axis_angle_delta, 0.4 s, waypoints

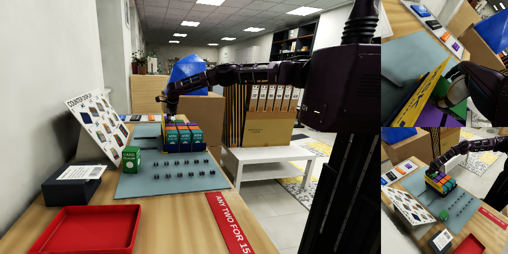R 615 -440 101, -1 4 -100, 24 -97 -4, 31, tips 12 9 105, 12 68 105, 5 38 53, -9 36 47, -18 35 42. Base. Camera 462 544 386, 3 -95 -30, -100 -4 4

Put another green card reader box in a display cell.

position: 0.0 -0.1 0.0; gripper: 3.4; thumb: 0.0 -0.2 0.0; index: 0.0 0.3 0.0; ring: 0.0 0.0 0.0; little: 0.0 0.0 0.0
base: 0.0 0.0 0.0
